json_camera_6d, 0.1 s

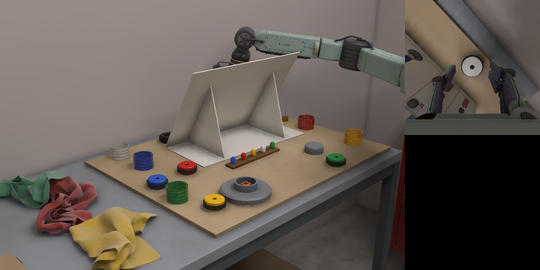R 94 -99 1825, -20 91 36, 5 -35 93, 70. Base. Camera 613, -2 -94 -35
{"arm": {"position": [0.094, -0.099, 1.825], "rotation": [-0.979, -0.200, -0.022, 0.051, -0.352, 0.934], "gripper": 0.070}, "base": [0.000, 0.000, 0.000]}

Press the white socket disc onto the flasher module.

{"arm": {"position": [0.094, -0.094, 1.827], "rotation": [-0.979, -0.201, -0.021, 0.052, -0.352, 0.934], "gripper": 0.070}, "base": [0.000, 0.000, 0.000]}
